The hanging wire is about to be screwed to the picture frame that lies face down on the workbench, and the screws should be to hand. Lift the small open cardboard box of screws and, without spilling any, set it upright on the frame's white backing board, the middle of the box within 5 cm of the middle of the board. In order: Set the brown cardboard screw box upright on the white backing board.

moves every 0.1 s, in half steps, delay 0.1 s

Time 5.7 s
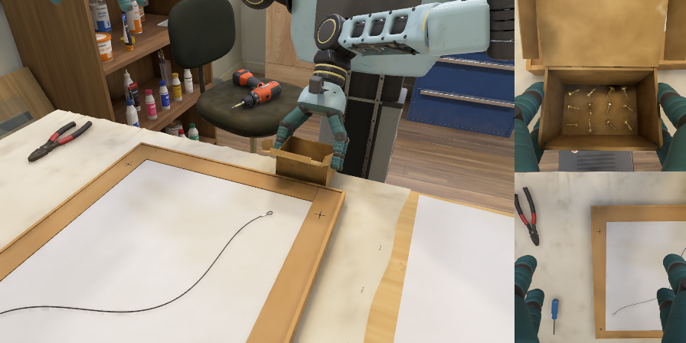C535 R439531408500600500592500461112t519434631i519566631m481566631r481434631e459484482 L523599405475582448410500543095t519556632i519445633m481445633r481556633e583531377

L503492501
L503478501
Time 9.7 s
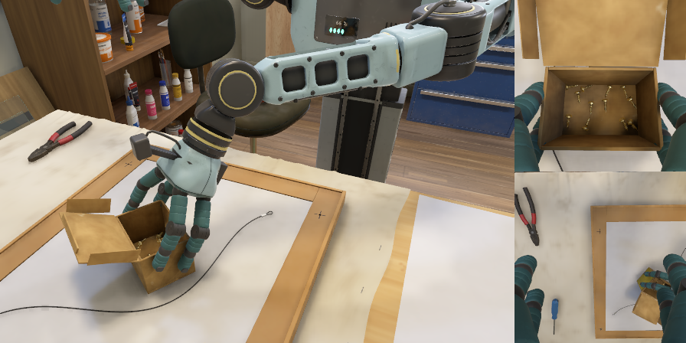C535 R439531408500600500592500461112t519434631i519566631m481566631r481434631e459484482 L466594346452582467444500583096t519556632i519444633m481444633r481557632e565542389

Lt500504501i500496501m500496501r500504501
Lt500511497i500489497m500488497r500511497
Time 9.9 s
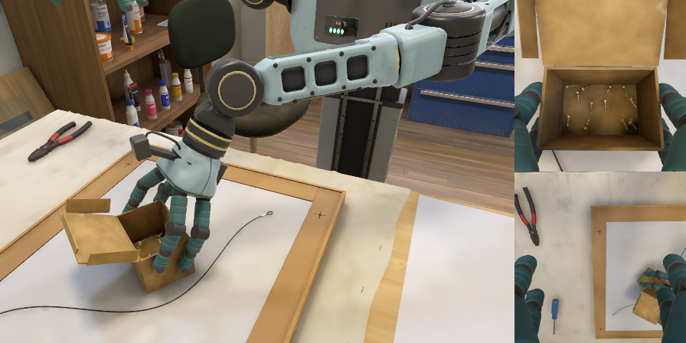C535 R439531408500600500592500461112t519434631i519566631m481566631r481434631e459484482 L466594346452582467444500583100t519558632i519442633m481442632r481559632e565542389

Lt500515495i500485495m500485495r500514495
Lt500511495i500488494m500486493r500513493
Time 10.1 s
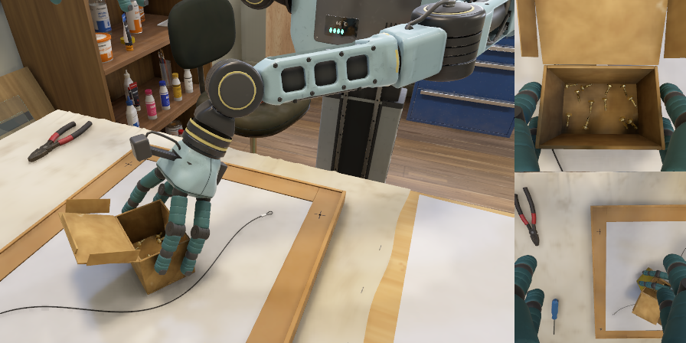C535 R439531408500600500592500461112t519434631i519566631m481566631r481434631e459484482 L466594347452582467444500583112t519564631i519436632m481435631r481565631e565542389

Li500494496m500493496r500507496
Lt500501499m500499499r500501499
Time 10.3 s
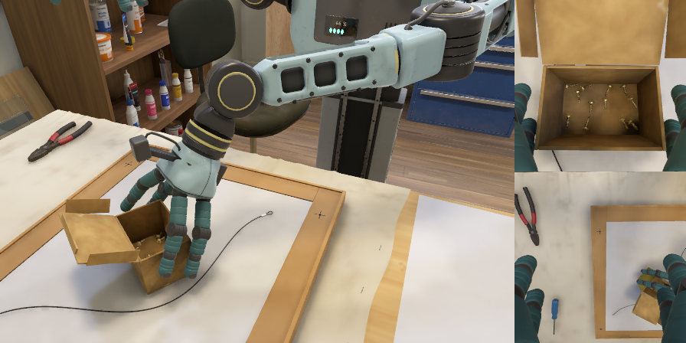C535 R439531408500600500592500461112t519434631i519566631m481566631r481434631e459484482 L466595346452582468444500583112t519572628i519429628m481427627r481573627e565542389

hold
L508490505
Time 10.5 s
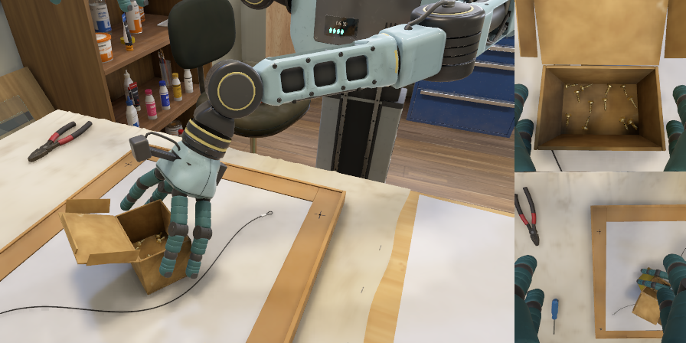C535 R439531408500600500592500461112t519434631i519566631m481566631r481434631e459484482 L466594347452582467444500583112t519573627i519428627m481426627r481574627e565542389

L512476509
L523454514
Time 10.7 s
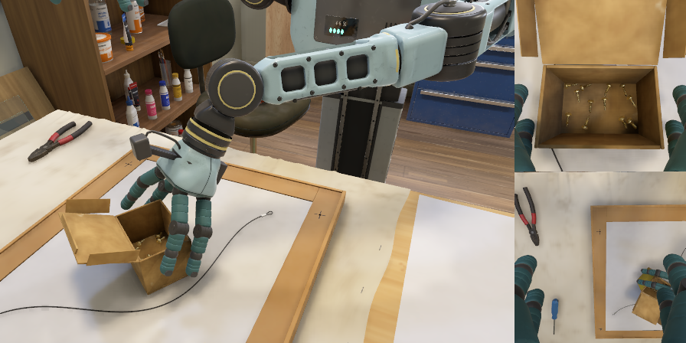C535 R439531408500600500592500461112t519434631i519566631m481566631r481434631e459484482 L466594347452582467444500583112t519572627i519428627m481427627r481573627e565542389

L534428521
L543410528
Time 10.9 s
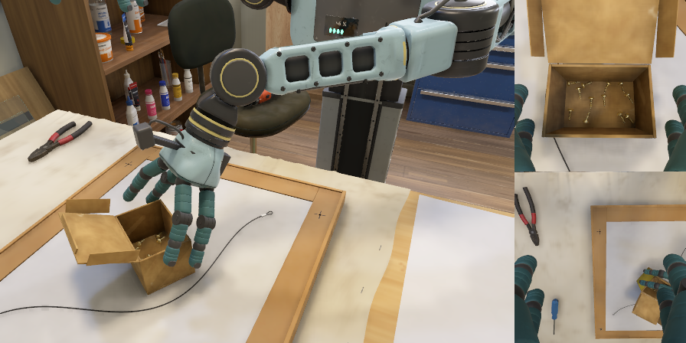C535 R439531408500600500592500461112t519434631i519566631m481566631r481434631e459484482 L468590348452582467444500583112t519572627i519428627m481427627r481573627e567540386

L546398530
L544406530
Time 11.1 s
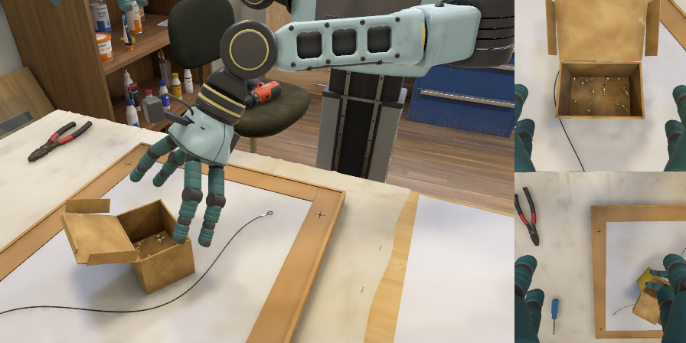C535 R439531408500600500592500461112t519434631i519566631m481566631r481434631e459484482 L471582350452581467444501583112t519572627i519428627m481427627r481573627e572535383

L535424523
L524452516
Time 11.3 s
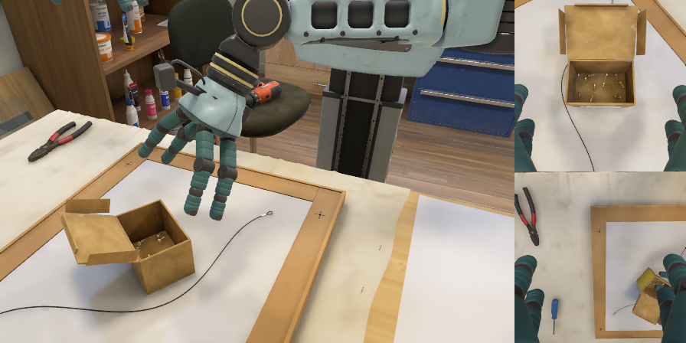C535 R439531408500600500592500461112t519434631i519566631m481566631r481434631e459484482 L475574353452581467444501583112t519572627i519428627m481427627r481573627e577530380

L512474509
hold
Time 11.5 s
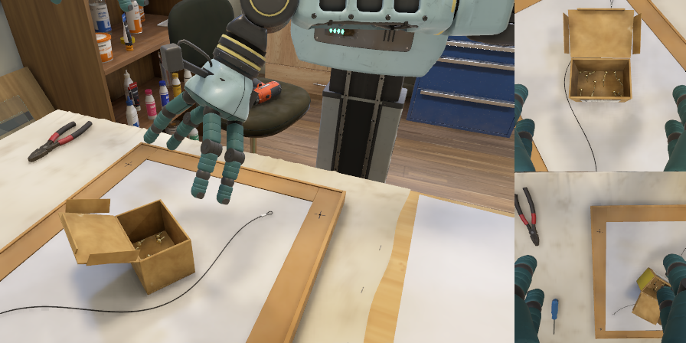C535 R439531408500600500592500461112t519434631i519566631m481566631r481434631e459484482 L476570354452581467444500583112t519572627i519428627m481427627r481573627e579528379

hold
hold
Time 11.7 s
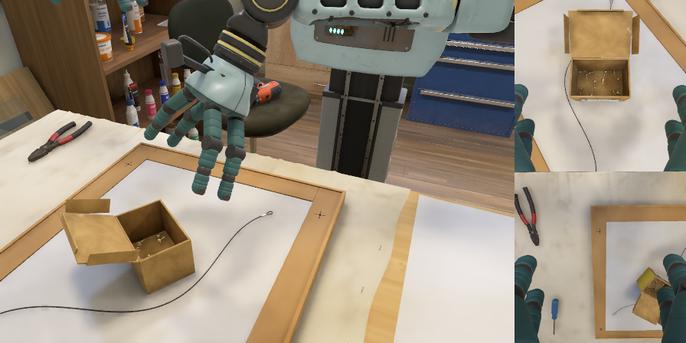C535 R439531408500600500592500461112t519434631i519566631m481566631r481434631e459484482 L476569354452582467444500583112t519572627i519428627m481427627r481573627e579527379

hold
hold
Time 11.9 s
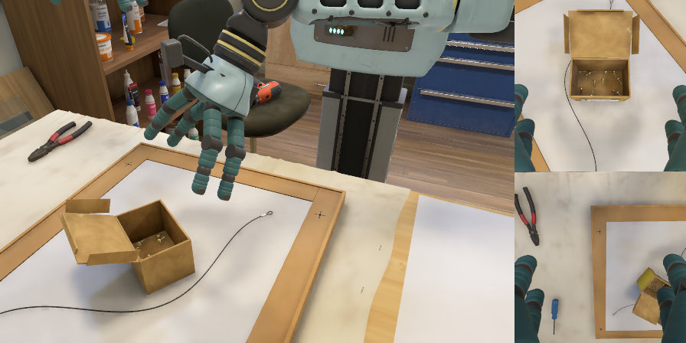C535 R439531408500600500592500461112t519434631i519566631m481566631r481434631e459484482 L477569354452582467444500583112t519572627i519428627m481427627r481573627e579527379

hold
hold
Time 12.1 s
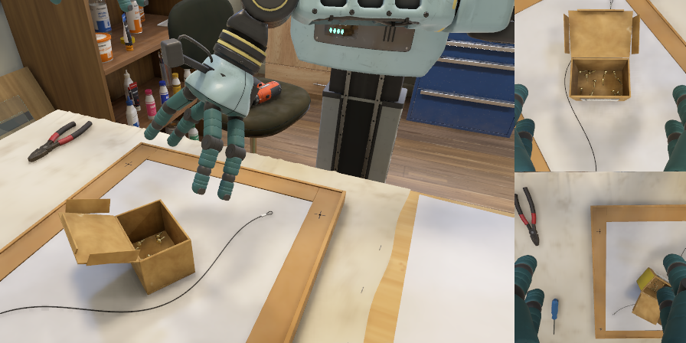C535 R439531408500600500592500461112t519434631i519566631m481566631r481434631e459484482 L477569354452582467444500583112t519572627i519428627m481427627r481573627e579527379

hold
hold
